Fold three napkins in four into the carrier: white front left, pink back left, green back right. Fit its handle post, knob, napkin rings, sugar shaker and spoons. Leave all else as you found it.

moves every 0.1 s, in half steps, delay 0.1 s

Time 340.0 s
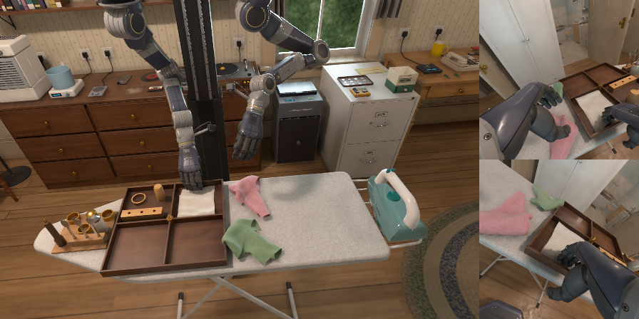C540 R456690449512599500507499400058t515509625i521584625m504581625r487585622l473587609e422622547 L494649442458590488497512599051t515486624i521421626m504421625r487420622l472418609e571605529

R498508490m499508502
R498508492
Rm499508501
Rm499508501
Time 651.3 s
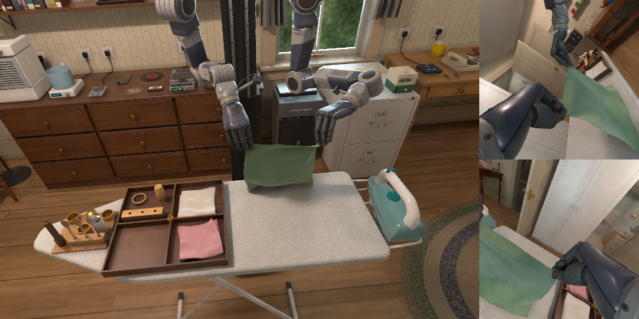C540 R504638432522596481514478403000t516542626i522553626m504548626r488547622l472549609e461620535 L561639437471586458586543528000t513458624i522452625m504448628r487453622l472451609e558625522

R497520476 L504518477493496497500
R495520476 L504518479
R495520476 L504518479496496499500
R495522476 L504518477
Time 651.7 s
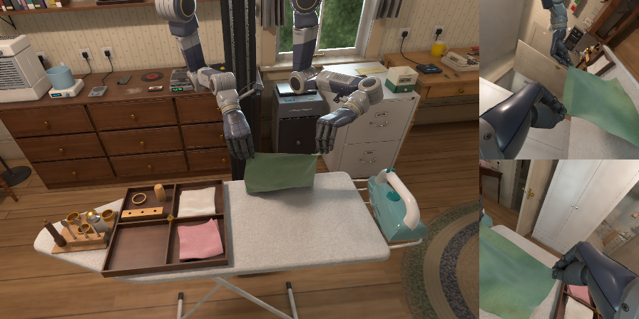C540 R505642426522596481514478403000t516542626i522553626m504548626r488547622l472549609e458623529 L561643431473585455586543528000t513458624i522452625m504448628r487453622l472451609e561625521

R495522476 L504520477497498496500
R495522476 L504520479497498496500
R495522476 L504520479496496499500
R496522478 L504520477
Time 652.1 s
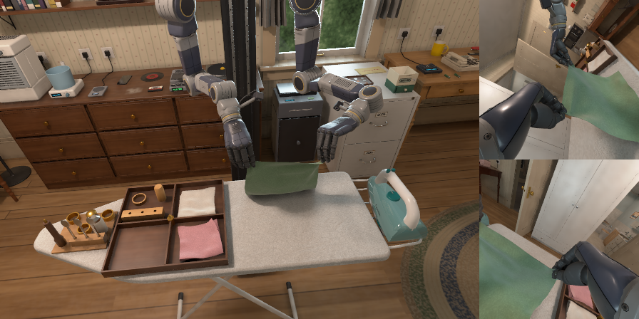C540 R505647421522596481514478404000t516542626i522553626m504548626r488547622l472549609e454624523 L562647426474585453586542528000t513458624i522452625m504448628r487453622l472451609e565625520

R496522478 L506520476497498496500
R496522478 L504518479495498497500
R496522478 L504518479
R495522476 L504520479498496498500
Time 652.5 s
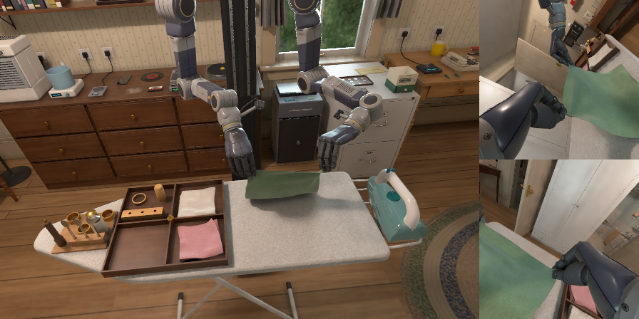C540 R505652416522596481514478404000t516542626i522553626m504548626r488547622l472549609e448625516 L562652421474584451586543528000t513458624i522452625m504448628r487453622l472451609e568624519

R495522476 L504520477498496498500
R496522478 L504522477
R496522478 L504520479498498498500
R496524478 L506520478
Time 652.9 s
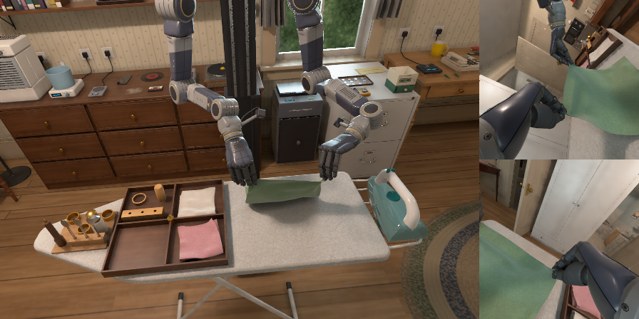C540 R506656411522596481514478404000t516542626i522553626m504548626r488547622l472549609e443625508 L562657416475583450586543529000t513458624i522452625m504448628r487453622l472451609e572623516

R494524479 L504520479498498498500
R493522477 L504520479495496497500
R495522476 L504520479
R495522476 L504520479
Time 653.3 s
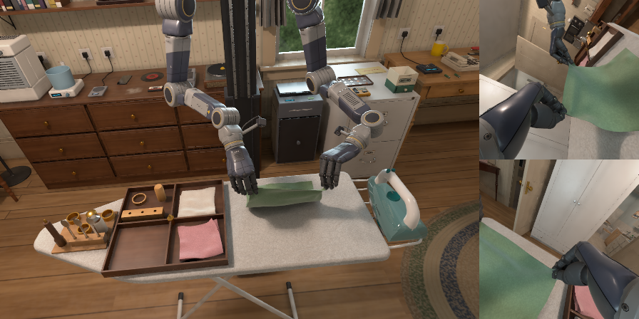C540 R506661406522596481514478404000t516542626i522553626m504548626r488547622l472549609e439624501 L563662411476582449586543528000t513458624i522452625m504448628r487453622l472451609e575622513

R494522479 L504520479498498498500
R494522479 L504520479e520490480
R496522480 L506520478498498498500
R495518483 L505516483
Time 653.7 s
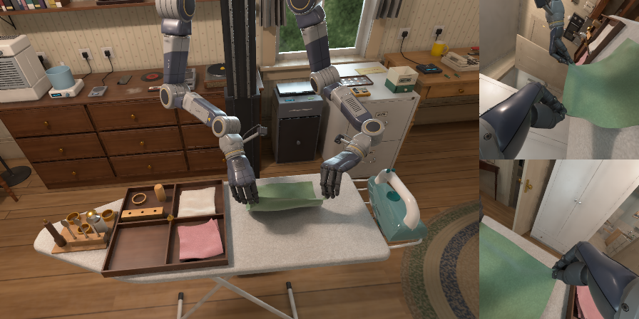C540 R507666401522596481514478404000t516542626i522553626m504548626r488547622l472549609e438623495 L563667406477582448586543528000t513458624i522452625m504448628r487453622l472451609e579621509

R491514487 L504510489498498498500
R493508493 L503504495
hold
hold
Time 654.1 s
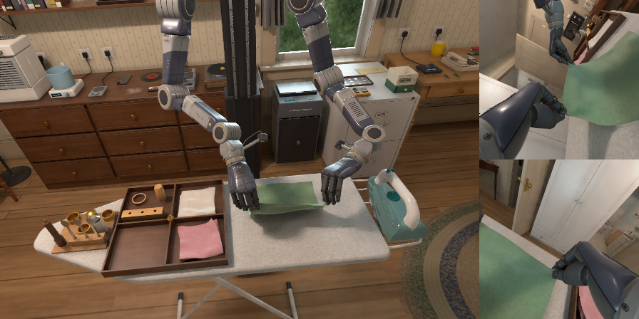C540 R507669398522596481514478404000t516542626i522553626m504548626r488547622l472549609e437622491 L563670403477582447586542528000t513458624i522452625m504448628r487453622l472451609e581620506

R491500508500500500500e495500503 L503496505498496498500
R491500514498500500500e497502515 L502494512
R490498522496500501500 L502496520496496499500
R489498529494502499500 L501496526495496497500
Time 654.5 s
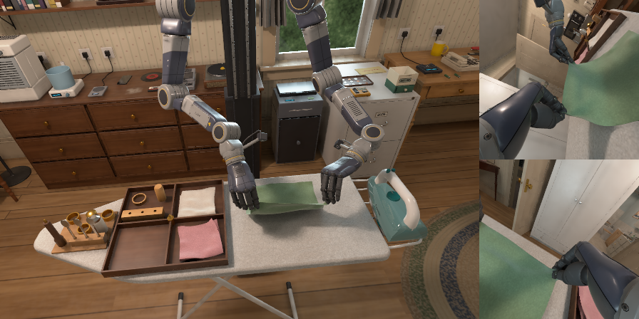C540 R507669400523595480515477404000t516542626i522553626m504548626r488547622l472549609e437622493 L563669404478581446586542529000t513458624i522452625m504448628r487453622l472451609e579621508

R490500531494502499500 L502496530495496497500
R490500531494500501500 L502496530495496497500
R490502531494500501500 L502498528493496497500
R489504529494500501500 L502500528
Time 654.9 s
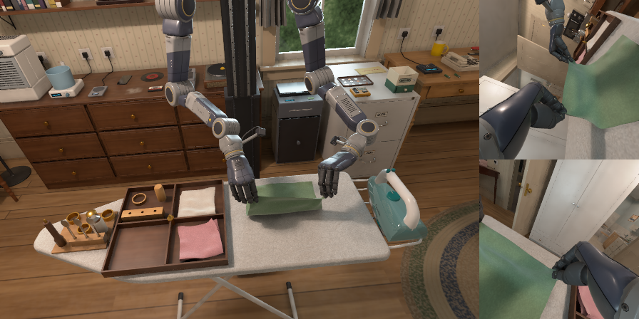C540 R506668406523594476514472405000t516542626i522553626m504548626r488547622l472549609e441625505 L563669410480580443586542529000t513457624i522452625m504448628r487453622l472451609e573623514

R491502528494502499500 L503500528496496499500
R491504528494502499500 L503500528495496497500
R489506529494500501500 L502502528495496497500
R490508531494500501500 L502504528495496497500
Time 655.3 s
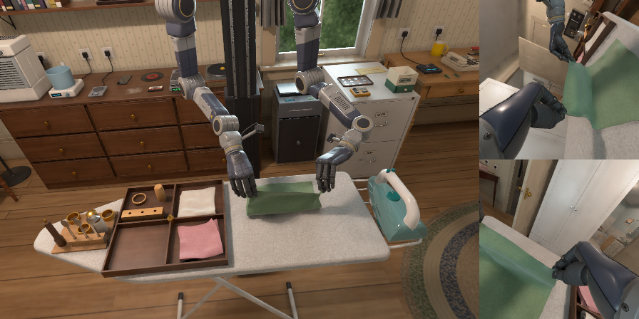C540 R506669412524593471514467407000t516542626i522553626m504548626r488547622l472549609e452625520 L562669416481578440586543528000t513457624i522452625m504448628r487453622l472451609e565625519

R490510531494502501500 L501506526495496497500
R491510528494502499500 L503508526495496497500
R491510528494500499500 L503508526495496497500
R491512528494500501500 L503508526496496499500
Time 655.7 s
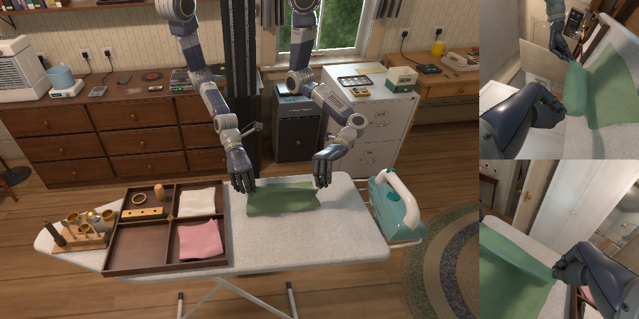C540 R505670418524591466514463408000t516542626i522553626m504548626r488547622l472549609e459622530 L562671422484576437586542528000t513457624i522452625m504448628r487453622l472451609e556625521

R491514528494500501500 L503510526496496499500
R491516528494500499500 L503512526
R491516526 L503514524497496496500
R493518526496502501500 L503516524495496497500
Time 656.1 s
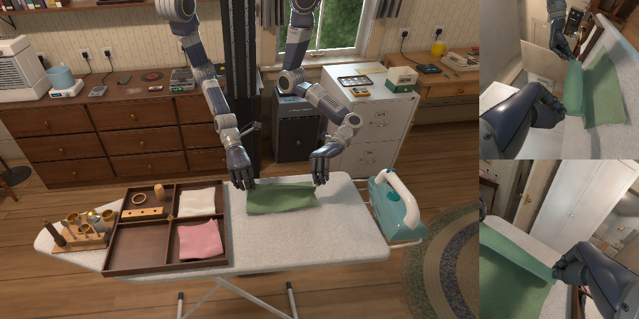C540 R505673424524589462514458410000t516542626i522553626m504548626r488547622l472549609e462619537 L561673427485574434586543528000t513457624i522452625m504448628r487453622l472451609e548625522

R493518524494502501500 L505516524
R493520524 L505516524497498496500
R493522524498500500500 L504516522
R493522524 L504516520498496498500
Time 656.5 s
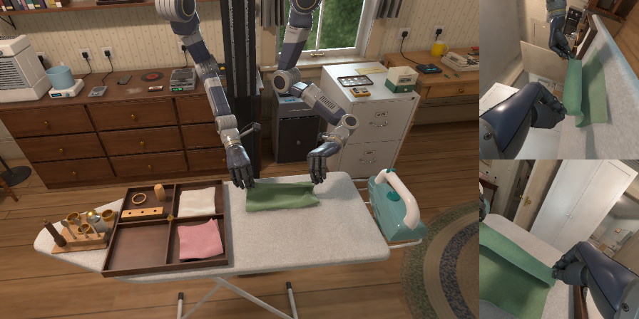C540 R504676429524588459514455412000t516542626i522553627m504548626r488547622l472549609e465617542 L561677432486572432586543528000t513457624i522452625m504448628r487453622l472451609e543624522

R493522524498500498500 L504518520
R492522522 L504520520
R492524520 L503520518e490500492
R492522520 L503518516
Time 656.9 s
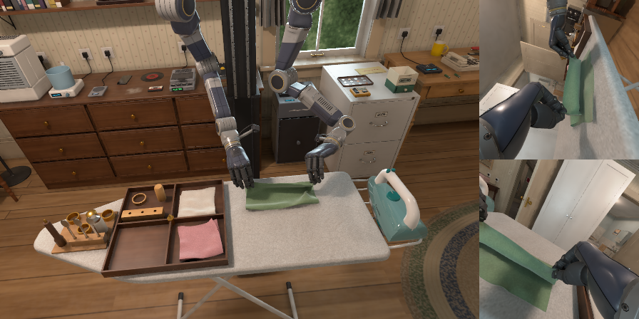C540 R504681433525587457514453413000t516542626i522553627m504548626r488547622l472549609e465615544 L560681436487571431586543528000t513457624i522452625m504448628r487453622l472451609e541624522

R492524520 L505520515500498498500
R493524518 L505520515
R493520514 L506516511
R491514508 L506512509
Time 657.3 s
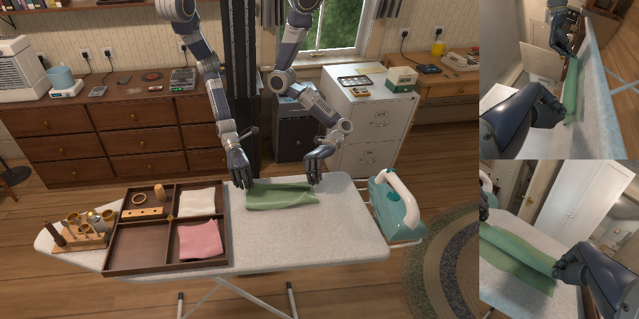C540 R504686437525587458514453413000t517542626i522554627m504548626r488547622l472549609e466615545 L560686439487571431586543528000t513457624i522452625m504448628r487453622l472451609e539624521

R493510505
L504502501
hold
hold
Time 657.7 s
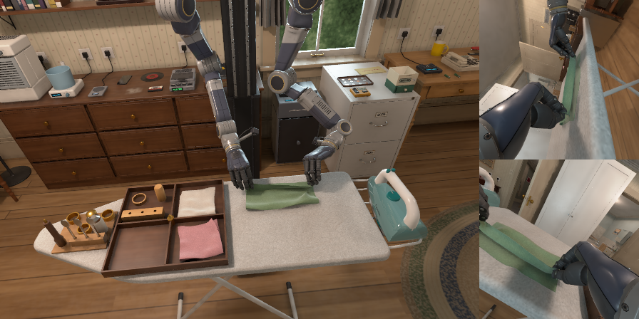C540 R503688438525587458514453413000t517542626i522554627m504548626r488547622l472549609e466615545 L560688441487571431586543528000t513458624i522452625m504448628r487453622l472451609e540624521

L507498503m501510495
R493502504t500513495i499491497m500500498r500505500l499504500 L507498505t503490496i499504498m500505496r500496500l499496500
R493502505t499498498i499502498m500511500r499512500l499512501 L505498505t503504499i499492500m500493499r499486501l499490501
Rt498487499i499508499m500516500r500516500l499516501 L505498505t502513500i500486501m500488498r499484500l500484500
R495500503t498485499i499511498m500515500r500511500l500514500 L503498505t503515501i499484500m501489498r501489500
